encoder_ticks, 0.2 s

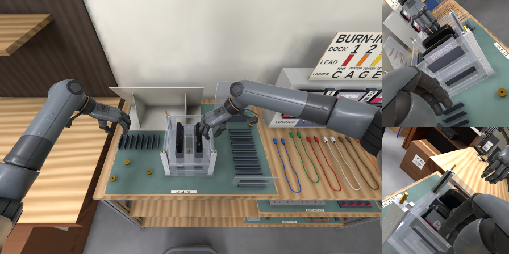R joints 61 52 -73 90 115 -54 -66, 542 -91 194, -2 4 -100, -16 99 4, 17, tips 17 30 123, 25 64 125, 6 64 125, -14 64 120. L joints 22 43 -11 90 80 -87 -63, 554 286 211, -1 0 -100, -17 99 0, 33, tips 17 -22 124, 26 -71 124, 6 -71 124, -15 -71 121. Torso joints 885. Base. Head -1 52. Camera 126 -1 774, 62 -1 -78, -1 -100 0
2739,2644,1217,3067,3354,1429,1298,17,17,30,123,25,64,125,6,64,125,-14,64,120,2297,2539,1924,3067,2961,1063,1331,33,17,-22,124,26,-71,124,6,-71,124,-15,-71,121,885,0,0,2048,2041,2635

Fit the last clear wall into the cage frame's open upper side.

2739,2644,1218,3067,3354,1429,1298,19,16,29,123,25,63,125,6,64,125,-14,65,120,2297,2539,1924,3067,2961,1063,1331,33,17,-22,124,25,-71,124,6,-71,124,-15,-71,121,885,0,0,2048,2041,2635
